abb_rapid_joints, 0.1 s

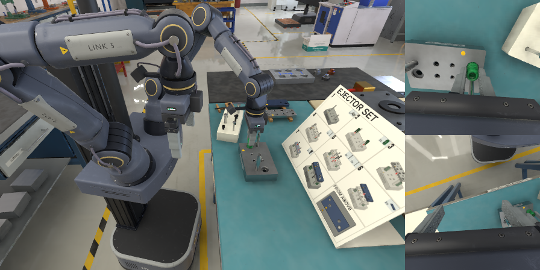R joints -18 -10 -1 103 -19 93 17, 302 -242 281, 0 0 -100, 0 100 0, 110. L joints -20 42 9 90 -27 61 56, 474 32 70, 0 0 -100, -23 97 0, 22. Torso joints 480. Base. Camera 431 -616 589, -17 77 -62, 98 20 -2
T_ROB_R: MoveAbsJ [-17.9,-10.3,-0.9,103.0,-19.3,93.2,17.0], vmax, fine, tool0;
T_ROB_R: g_MoveTo 110.0;
T_ROB_L: MoveAbsJ [-19.8,41.5,8.7,90.0,-27.4,61.0,55.9], vmax, fine, tool0;
T_ROB_L: g_MoveTo 21.9;
Set_torso [479.9];
Set_base [0.0,0.0,0.0];

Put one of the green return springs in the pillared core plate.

T_ROB_L: MoveAbsJ [-19.8,41.8,8.6,90.1,-27.3,60.8,56.0], vmax, fine, tool0;
T_ROB_L: g_MoveTo 0.0;
